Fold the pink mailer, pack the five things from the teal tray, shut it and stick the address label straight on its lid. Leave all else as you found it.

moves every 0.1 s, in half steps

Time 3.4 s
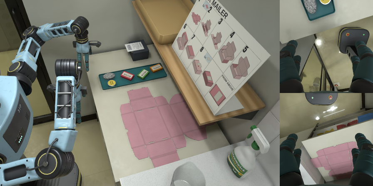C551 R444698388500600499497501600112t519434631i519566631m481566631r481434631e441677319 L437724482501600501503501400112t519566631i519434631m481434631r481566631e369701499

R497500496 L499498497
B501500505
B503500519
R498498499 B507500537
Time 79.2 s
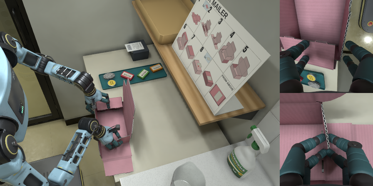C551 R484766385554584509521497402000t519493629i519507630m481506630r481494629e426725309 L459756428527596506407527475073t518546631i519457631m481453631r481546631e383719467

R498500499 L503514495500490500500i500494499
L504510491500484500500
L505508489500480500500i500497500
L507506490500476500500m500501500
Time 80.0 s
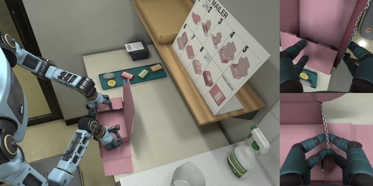C551 R484766385554584509521497402000t519493629i519507630m481506630r481494629e426725309 L461757426526596511414528458079t518547631i519452631m481452630r481546631e385721461

L501516498i500501500m500503501
L500516500m500504501
hold
Lm500506502
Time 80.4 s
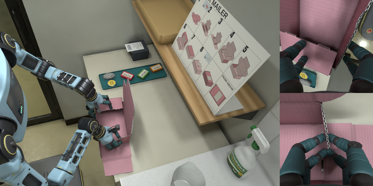C551 R484766385554584509521497402000t519493629i519507630m481506630r481494629e426725309 L461758426527595513415530457079t518547631i519452631m481450630r481546631e385722461

Li500502501
Lm500507502
Lt501499500i500503501m500508502
L500502504496504505500
L496484509492508503500m500509502e500492520
R500500500501500498500 L487462518490514502500i500503500m500509502
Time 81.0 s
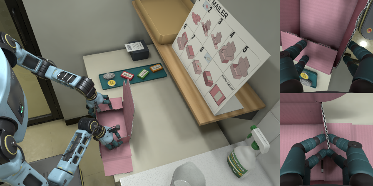C551 R484766385554584509521497402000t519493629i519507630m481506630r481494629e426725309 L461757426527596510414529459077t519547631i519454632m481454632r481546631e385721462

R498502499 L477438531488518497500t500498500
R496506498501500494500t500509496i500484492m500485492r500515492 L464430547485522491500t500499500i500500499m500501500
R495510497502500490500t500508496i500486493m500487493r500513493e497498492 L459432564480522486500t499500500i500499500m500496499
R495514497503500488500 L457448577474522485500m500495499
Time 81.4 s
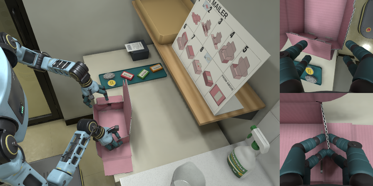C551 R484767385557581510521497402000t519493629i519507630m481506630r481495629e425725308 L455746434533594498411530466076t519546631i519454631m481457632r481546631e377718471

R495516497503500488500t500510495i500483491m500484491r500516491 L460464585466518482500i500499500
R497516496501502489500t500512494i500480488m500481488r500519489 L465486583457514480500
R497516496502500492500t500514493i500477486m500478486r500522487 L472510573445506476500
Rt500516491i500474483m500475484r500524484 L479528563437500475500e379474503
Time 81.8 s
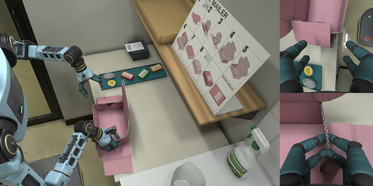C551 R484768384562578511521497402000t519493629i519507630m481505629r481495629e424725307 L450744447542586470412531465077t518546631i519454631m481454631r481546631e357710482

R497516496501500498500t500518490i500471481m500473482r500527482 L486542553430494474500e403496476
L489552541430492476500e431518454
L494562526430490476500
L497556512443490480500
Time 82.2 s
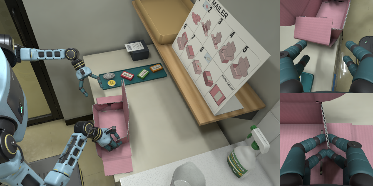C551 R484768384562577511521497402000t519493629i519506630m481505628r481495629e424725306 L448751452554560441417525450077t518546631i519454631m481454631r481546631e344712476

L499538502464494487500
L501516498
hold
hold
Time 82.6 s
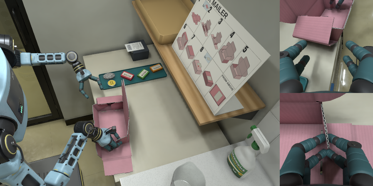C551 R484768384562577511521497402000t519493629i519506630m481505628r481495629e424725306 L448754452558551436419523446077t518546631i519454631m481454631r481546631e343715471

hold
hold
hold
L504500497
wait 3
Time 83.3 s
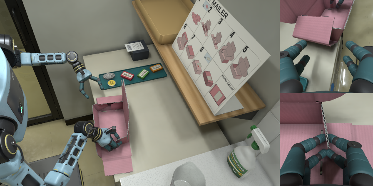C551 R484768384562577511521497402000t519493629i519506630m481505628r481495629e424725306 L449754452557551436419523446077t518546631i519454631m481454631r481546631e344715471

hold
L506516483494492495500
L511532468490486489500
L516542457485480484500
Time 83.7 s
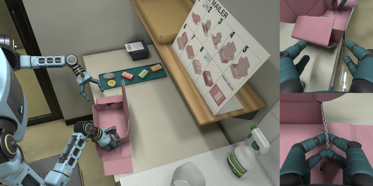C551 R484768384562577511521497402000t519493629i519506630m481505628r481495629e424725306 L450757449562546437423524441077t518546631i519454631m481454631r481546631e343717468

L515542454487480485500
L517532455491482487500
L518518458495486491500
L522504468500492496500
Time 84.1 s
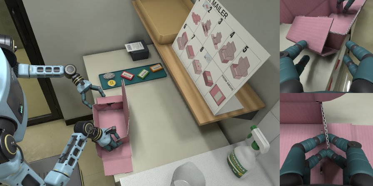C551 R484768384562577511521497402000t519493629i519506630m481505628r481495629e424725306 L453762442571538441431525433077t518546631i519454631m481454631r481546631e342722458

L525494479503496499500
L528488487504498500500
L528486487506500501500
L525484481514500502500
